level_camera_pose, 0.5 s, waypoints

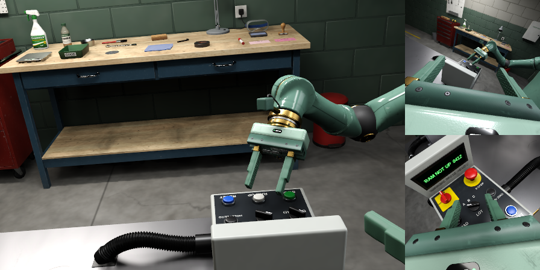R 87 426 693, -39 62 -68, -87 -1 49, 52. L 193 235 327, -38 7 92, 92 -7 38, 110. Camera 1468, -3 41 91, 100 8 0
R522606423461562432413499549052 L548559332462507592592493538110

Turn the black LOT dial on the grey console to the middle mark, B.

R521618418461562432413499550052
